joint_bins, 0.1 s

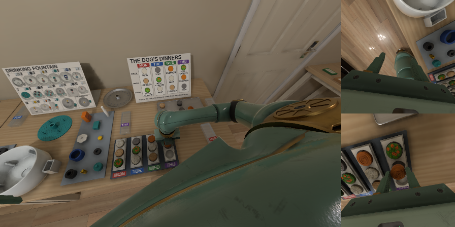R joints 35 39 -68 120 82 -114 131, 300 -153 66, 0 1 -100, -39 -92 0, 39. L joints 103 81 -125 112 -121 79 -146, 349 432 161, 0 0 -100, 40 -91 0, 69. Torso joints 459. Base. Camera 94 -40 637, 50 -32 -80, -54 -84 0

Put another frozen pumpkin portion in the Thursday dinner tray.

127 128 128 127 126 129 126 80 128 128 128 128 128 128 128 160 128 128 128 128
